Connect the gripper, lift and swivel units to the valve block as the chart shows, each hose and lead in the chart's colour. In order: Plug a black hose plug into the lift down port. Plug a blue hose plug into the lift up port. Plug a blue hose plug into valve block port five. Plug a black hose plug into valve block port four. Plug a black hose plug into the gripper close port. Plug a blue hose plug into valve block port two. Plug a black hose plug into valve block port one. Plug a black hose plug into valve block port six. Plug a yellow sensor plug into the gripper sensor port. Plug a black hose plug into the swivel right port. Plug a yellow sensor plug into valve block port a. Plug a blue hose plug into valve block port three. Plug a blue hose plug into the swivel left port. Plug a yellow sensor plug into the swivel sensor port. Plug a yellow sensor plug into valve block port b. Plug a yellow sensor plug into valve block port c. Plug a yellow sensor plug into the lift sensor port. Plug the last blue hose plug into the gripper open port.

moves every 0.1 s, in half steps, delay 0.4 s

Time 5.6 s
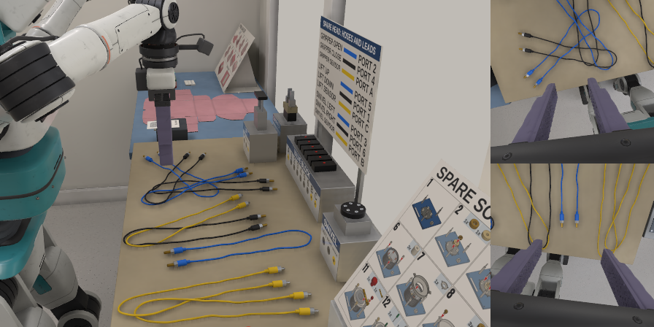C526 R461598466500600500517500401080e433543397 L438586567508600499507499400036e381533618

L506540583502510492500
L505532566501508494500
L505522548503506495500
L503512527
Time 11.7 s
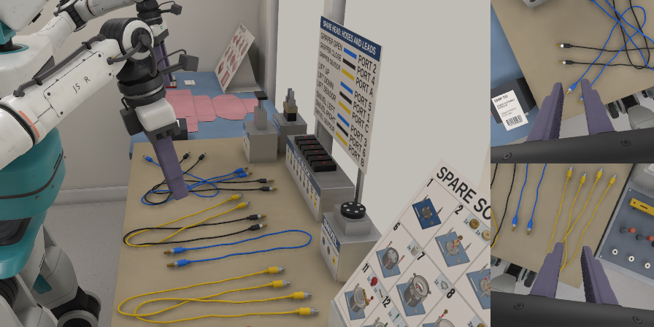C526 R471601431521597508541499409027e413564372 L441602601520598499492500400027e363558634

B503500500
B514500500
B529500499
B544500498
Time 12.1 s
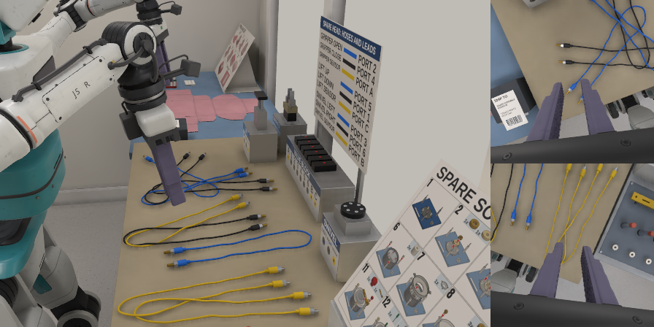C526 R470602429518598508541500409027e412565372 L441602601520598499492500400027e363558634

B552500498
B554500498
B550500498
B541500499
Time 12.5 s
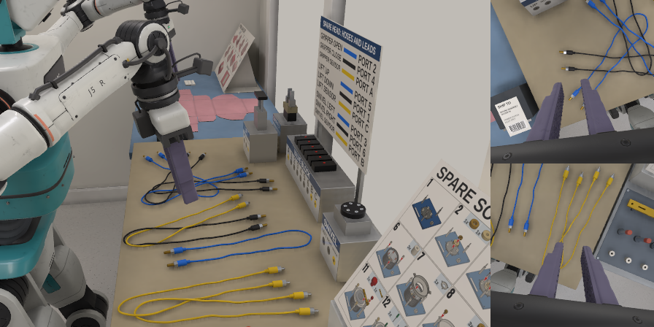C526 R478602430519598508541500409027e418565373 L449602602520598499492500400027e369558635

B527500499
B511500500
hold
hold
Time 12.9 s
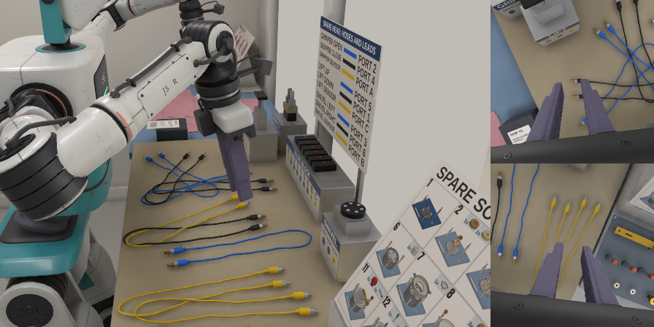C526 R501602434518598508540500408027e440565376 L473602605520598499491500400027e393558639

hold
hold
hold
hold
